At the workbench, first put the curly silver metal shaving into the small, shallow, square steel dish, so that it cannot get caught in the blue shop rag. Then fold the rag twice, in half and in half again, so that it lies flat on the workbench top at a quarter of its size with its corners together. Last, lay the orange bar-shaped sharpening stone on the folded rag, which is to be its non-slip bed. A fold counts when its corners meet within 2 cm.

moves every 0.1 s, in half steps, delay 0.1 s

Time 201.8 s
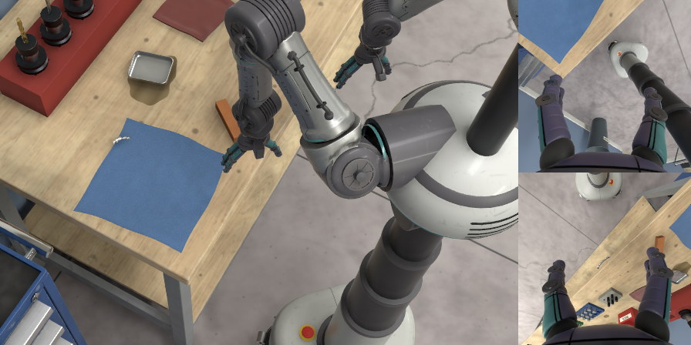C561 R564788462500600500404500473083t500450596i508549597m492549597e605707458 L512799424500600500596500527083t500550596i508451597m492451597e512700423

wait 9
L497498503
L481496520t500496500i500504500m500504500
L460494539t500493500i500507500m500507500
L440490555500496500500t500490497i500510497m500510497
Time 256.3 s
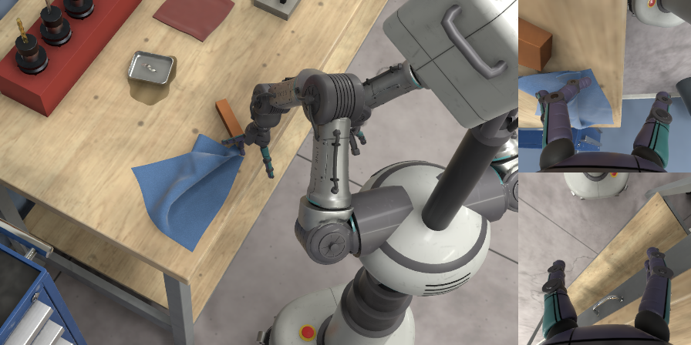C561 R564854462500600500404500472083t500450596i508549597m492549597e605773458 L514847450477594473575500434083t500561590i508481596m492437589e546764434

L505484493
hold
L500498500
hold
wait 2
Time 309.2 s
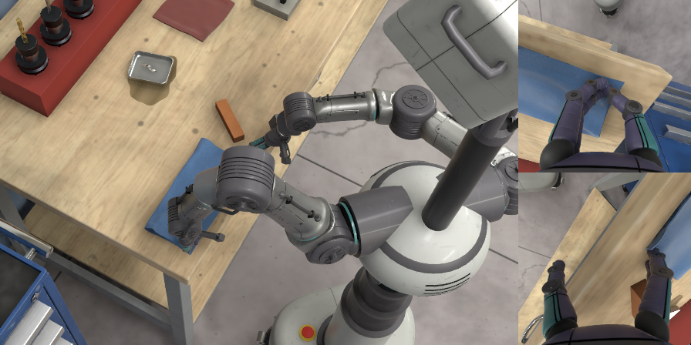C561 R521857458463593495411463474083t500450596i508549597m492550597e593815460 L484850404504599513468514406000t500502597i508497598m492496598e508758392

hold
L500500500498500499500t500487492i500509495m500511494
L501500498496500500500t500499497i500500498m500501497
L501500498495500502500t500512498i500489499m500490498e504498521
L499500497493500501500t500517499i500485500m500486499e504498528
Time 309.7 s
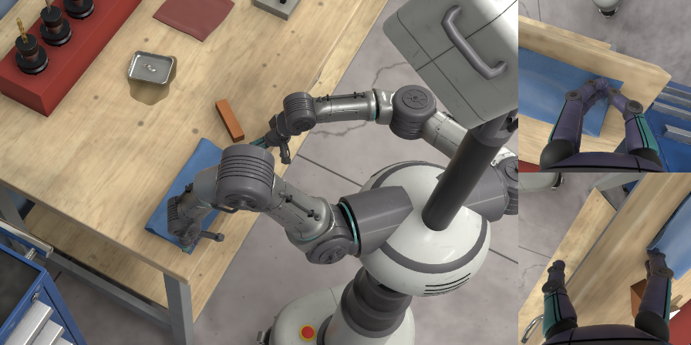C561 R521857458463593495411463474083t500450596i508549597m492550597e593815460 L484850404504599511468512406000t500502597i508497597m492496598e508758394

L496500494490500502500t500517500i500484500m500486500
L496500490490500504500t500509500i500491500m500492500
L495500487490500504500t500503500i500497500
L492498483490500502500
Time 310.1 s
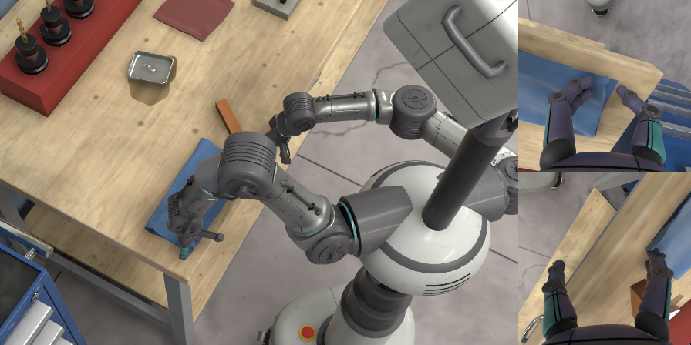C561 R521857458463593495411463474083t500450596i508549597m492549597e593814460 L484850402502600504468504405027t500520596i508481597m492482597e509758400

L493492486t500499500
L495484491497502501500
L487478501499506502500
L477476512500510500500
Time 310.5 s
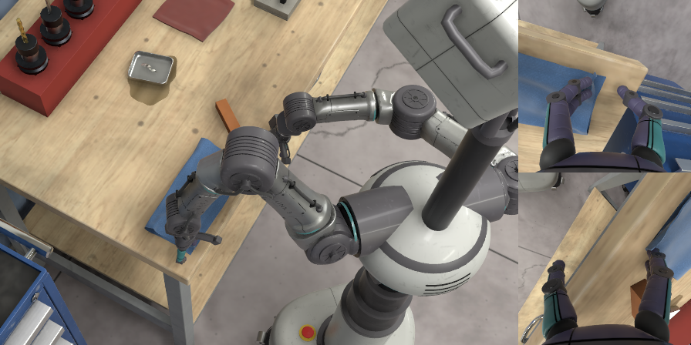C561 R521857458463593495411463474083t500450596i508549597m492549597e593814460 L482848400500600500467500406026t500519596i508482597m492482597e511757400

L470484524500516500500
L468494534500518500500
L473504532500516500500
L481508525500512500500
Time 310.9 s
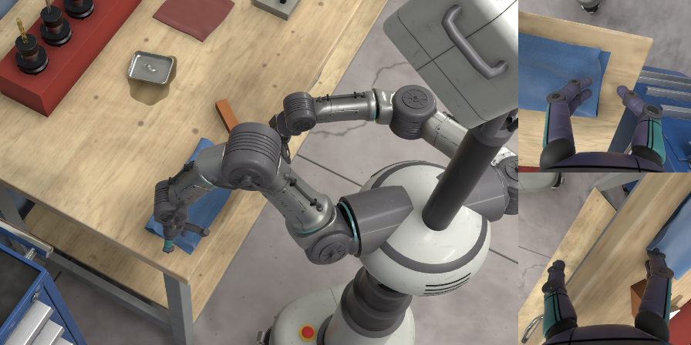C561 R521857458463593495411463474083t500450596i508549597m492549597e593814460 L475845406501600500456500410026t500519596i508482597m492482597e509759403

L492506514
L498502504
hold
hold
R502490501 L500502500
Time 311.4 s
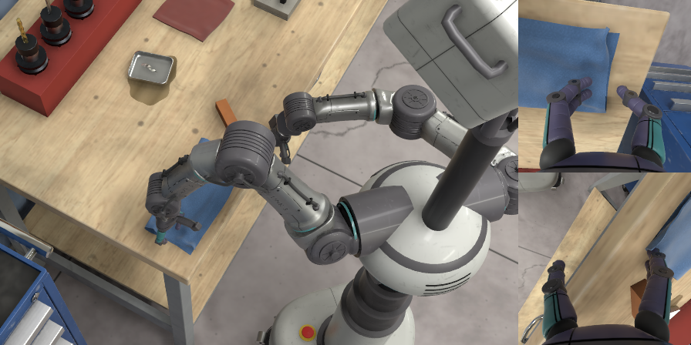C561 R521857458463593495411463474083t500450596i508549597m492549597e593814460 L474846408501600500453500412026t500519596i508482597m492482597e508760404

R508474501502500496500 L500506500503500499500
R530458502502500490500i500489503 L498508499
R553450503503500482500i500503499e528472525 L499508497
R574462505504500476500i500512497e538478529 L501506498502502501500
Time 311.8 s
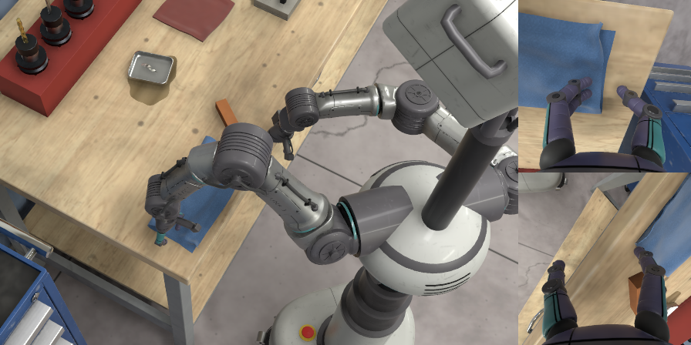C561 R526850458468595496409468474081t500450596i508535601m492549597e596809463 L473848408501600501453501412026t500519596i508482597m492482597e507761403

R586476506504500471500i500513496 L500508500
R595488506504500471500 L500510500503500499500
R597498506504500476500e555488530 L501512498
R593500507502500479500e556498526 L499510497503500499500
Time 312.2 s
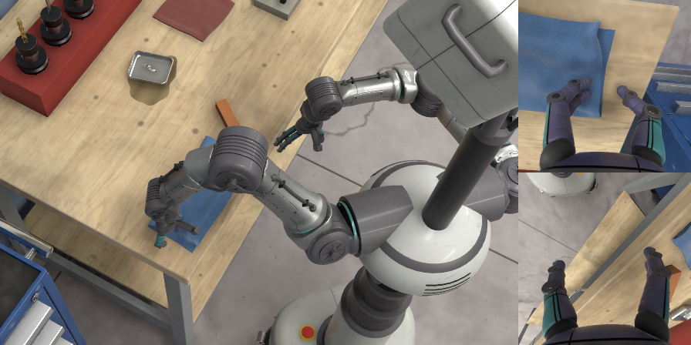C561 R546846460488599499404488473083t500450596i508548597m492549597e607805470 L473850408501600503452503412026t500519596i508482597m492482597e505762402

R585502505501500483500 L498510499
R568502503501500487500 L498508499
R551502502502500490500 L501506498502500501500
R530502502
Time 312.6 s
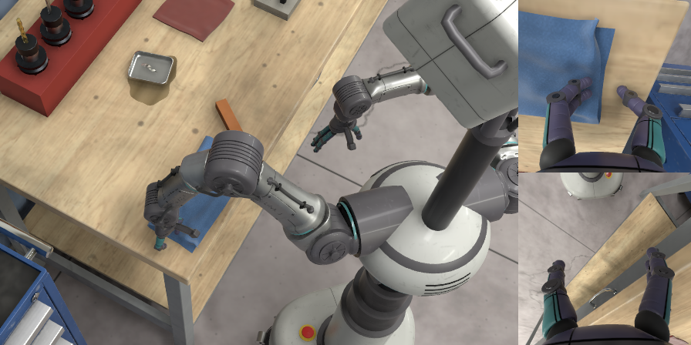C561 R563846461499600501404500473083t500450596i508549597m492549597e618804474 L473852407502600504452504412026t500519596i508481597m492482597e503763401

hold
hold
hold
hold
L502496501
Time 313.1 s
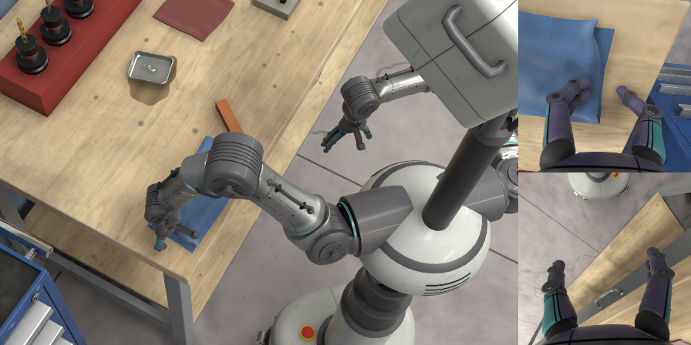C561 R565846461501600501404501473083t500450596i508549597m492549597e619804474 L473852407501600504452505412026t500519596i508481597m492481597e503763401

L503492503i500501500
L506494507
L507500509
L504506506
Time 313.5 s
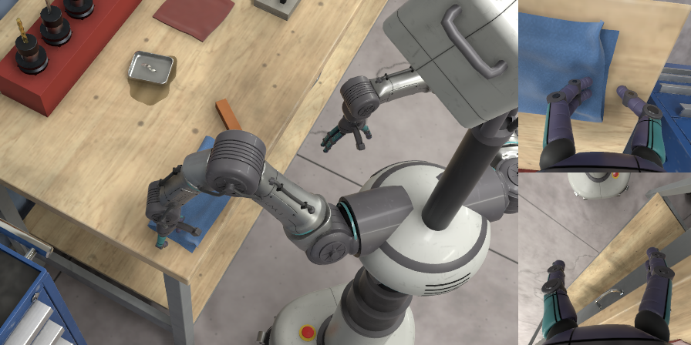C561 R565846461501600501404501473083t500450596i508549597m492549597e619804474 L474851409502600504452505412026t500519596i508482597m492481597e504762402

L502508501
hold
hold
L502504501501500498500t500497500i500504500m500503500
Lt500496500i500505500m500505500
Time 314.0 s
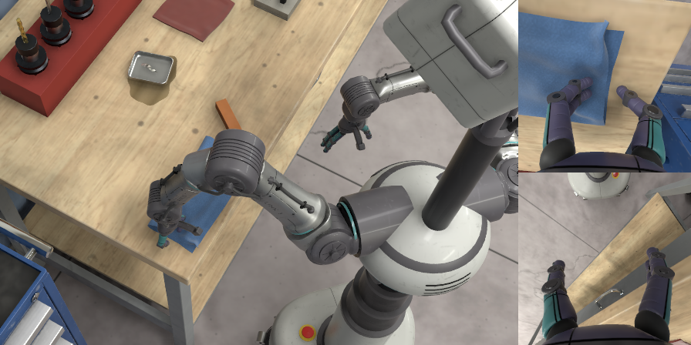C561 R565846461501600501404501473083t500450596i508549597m492549597e619804474 L474852409502600504452505412026t500519596i508482597m492482597e504763402

L503504503i500505500
L504504506503500499500t500495500i500505500m500505500
L504504506t500495500i500505500m500505500
L504504506i500505500m500504500
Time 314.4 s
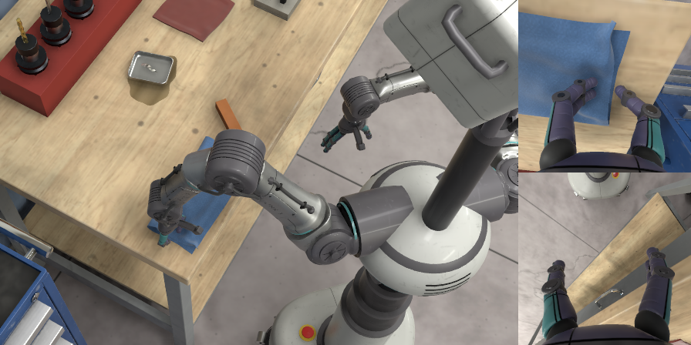C561 R565846461501600501404501473083t500450596i508549597m492549597e619804474 L475852410502600505452506412017t500516596i508488597m492488597e504762402

L504502506501500498500t500495500i500505500m500505500
L504502506t500495500i500505500m500505500
L502502505t500495500i500505500m500504500
L502502505t500495500i500505500m500505500
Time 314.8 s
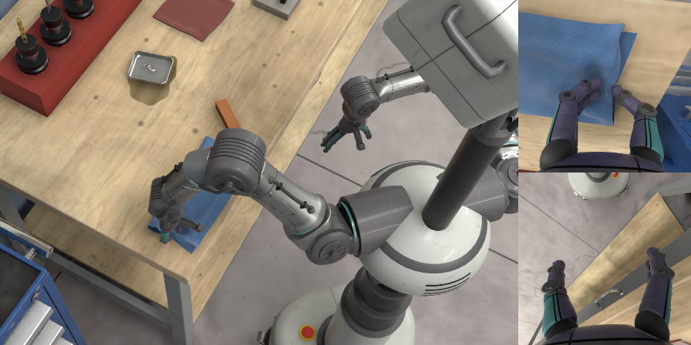C561 R565846461501600501404501473083t500450596i508549597m492549597e619804474 L475852411503600505452506412007t500512596i508494597m492493597e504762402

L503502503499500502500t500495500i500505500m500505500
L502502501497500501500t500495500i500505500
L500502500497500501500t500494500i500505500m500505500
Li500506500m500505500
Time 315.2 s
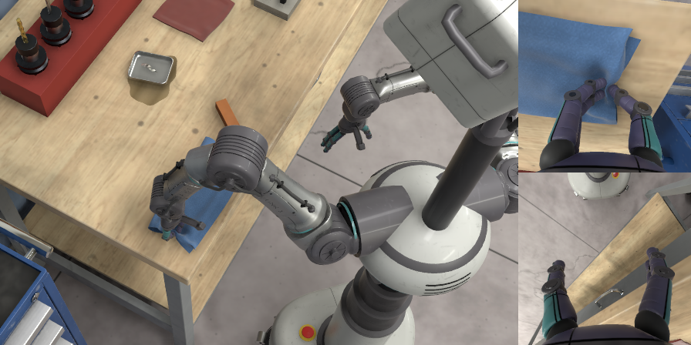C561 R565846461501600501404501473083t500450596i508549597m492549597e619804474 L476852412502600504452505412001t500509597i508497597m492496597e505762403

Lt500498499i500502499m500506500
L500502500t500490496i500508497m500507497
L500496500495500502500t500483492i500512494m500511494
L500488500492500503500t500478488i500516491m500514491
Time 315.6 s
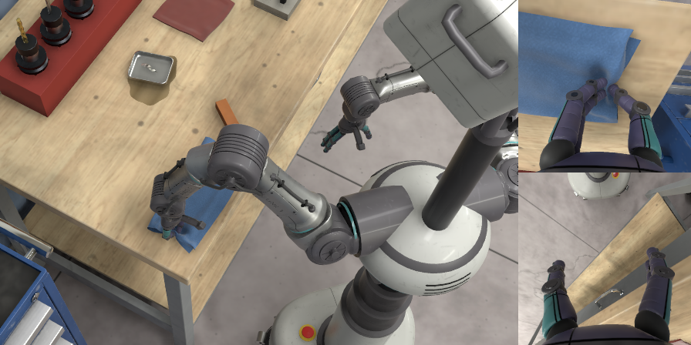C561 R565846461501600501404501473083t500450596i508549597m492549597e619804474 L476851412501600504452504412000t500509598i508498598m492498598e505762404

L502476501
L504468502
L504466506
L505470509
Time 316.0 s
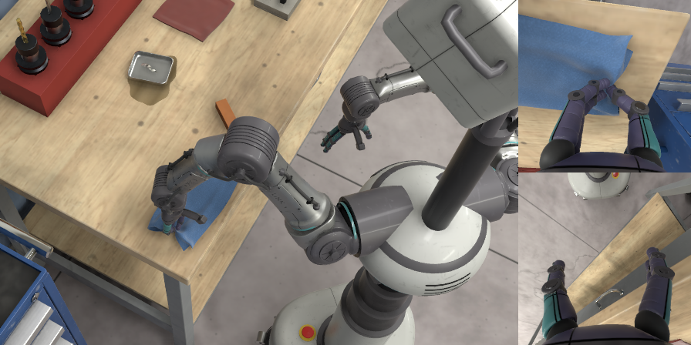C561 R565846461501600501404501473083t500450596i508549597m492549597e619804474 L476845412500600501452501412000t500507597i508500597m492498597e510758406

L504482506
hold
hold
hold
L506484507497500501500e520494515
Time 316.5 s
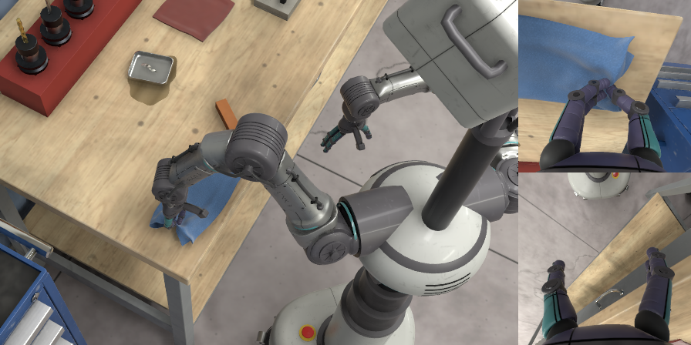C561 R565846461501600501404501473083t500450596i508549597m492549597e619804474 L477843413500600501452501412000t500507597i508500597m492498597e512757406

L511466515497500503500
L518454525494500504500
L523450533492500503500
L526454541494500504500
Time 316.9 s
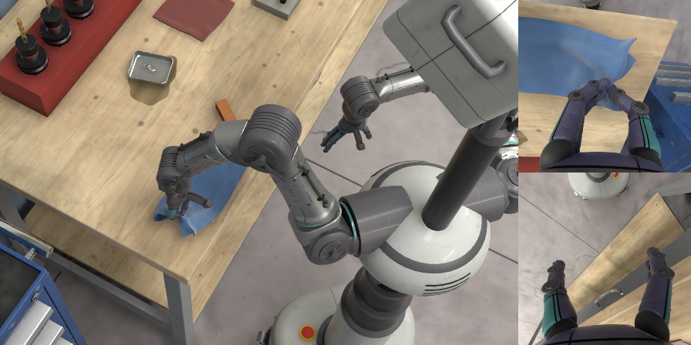C561 R565846461501600501404501473083t500450596i508549597m492549597e619804474 L479836416498600498452497412000t500507597i508500597m492498597e519755410

L529462549494502504500
L532474553494502504500
L535486556494502504500
L534500558492502503500
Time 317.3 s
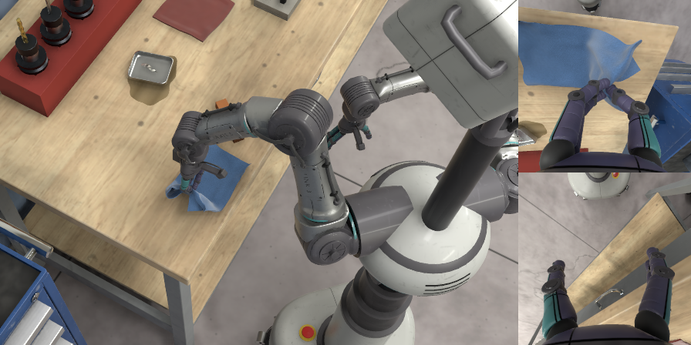C561 R565846461501600501404501473083t500450596i508549597m492549597e619804474 L486828428495600492452490413000t500507597i508500597m492498597e533754418

L532514557492500503500
L531528554491500505500
L529538549491500505500e527534550
L524542541491500505500
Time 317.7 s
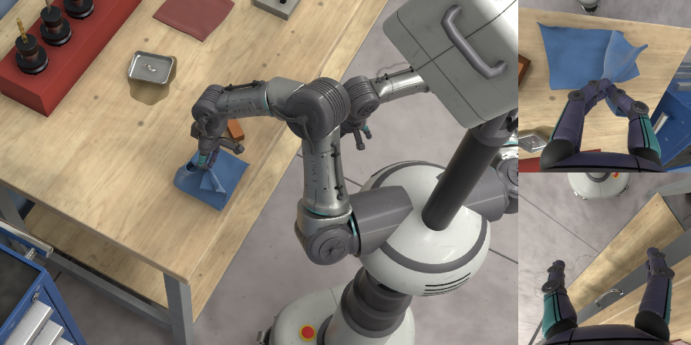C561 R565846461501600501404501473083t500450596i508549597m492549597e619804474 L492831440492599486452484414000t500507597i508500597m492498597e537758425

L520544535491500505500
L515538526494500504500
L510528517497500503500
L505516509
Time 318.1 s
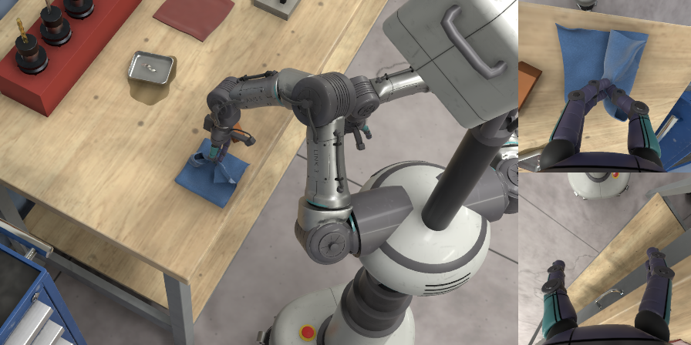C561 R565846461501600501404501473083t500450596i508549597m492549597e619804474 L497840447488597480452477415000t500507597i508500597m492499597e541765434

hold
hold
hold
hold
L503500503492500503500
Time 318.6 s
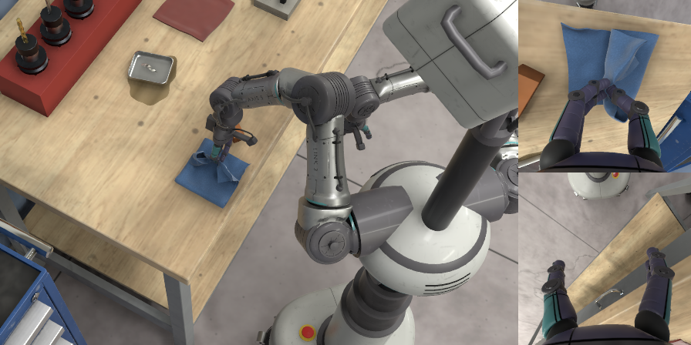C561 R565846461501600501404501473083t500450596i508549597m492549597e619804474 L498842449488597479453476415000t500507597i508500597m492499597e541767436

L506502507483500508500e512516514
L507504509477500512500e512520518
L508506512474500515500e515528521
R500500500 L510510513474500515500e514534523
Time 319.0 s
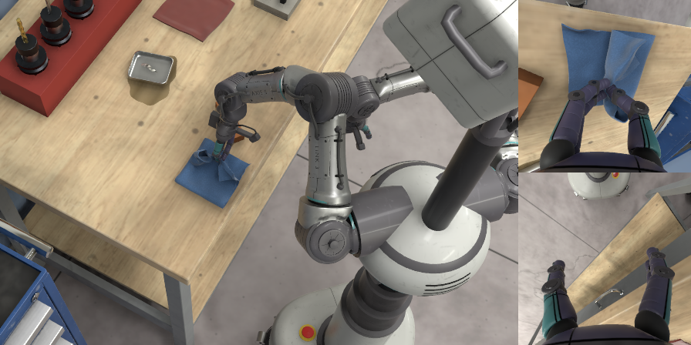C561 R565846461501600501404501473083t500450596i508549597m492549597e619804474 L498843450483593469454464419000t500507597i508500597m492499597e543770438

L508512512474500515500e510534522
L506512511477500512500e501530518
L505512509483500510500e496524514
L503508503
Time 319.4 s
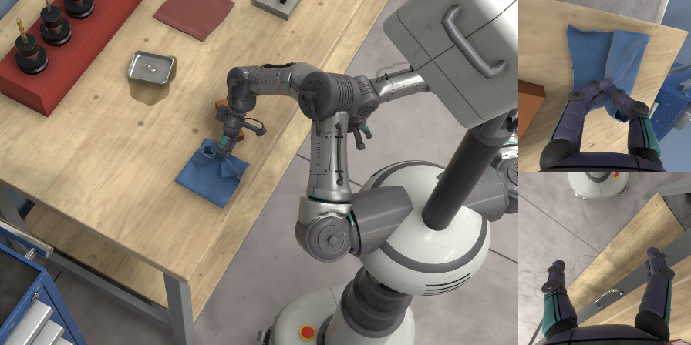C561 R565846461501600501404501473083t500450596i508549597m492549597e619804474 L500846453472582450460443428000t500507597i508500597m492499597e545778444

hold
hold
hold
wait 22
L500502500501494498500
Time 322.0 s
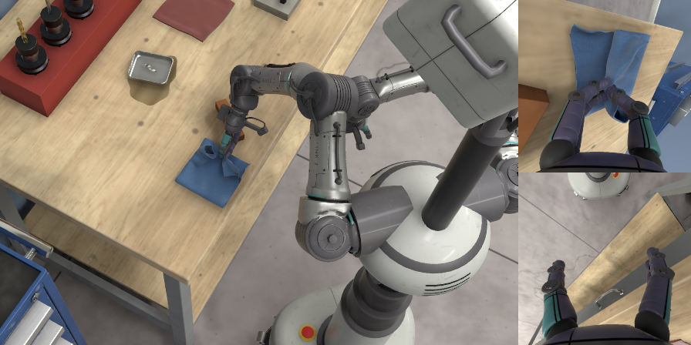C561 R565846461501600501404501473083t500450596i508549597m492549597e619804474 L500846453471581449460441429000t500507597i508500597m492499597e545778444

L499504502503486497500e481498499
L497506503508480497500
L496506505510478496500e469496496
L497508503512476497500
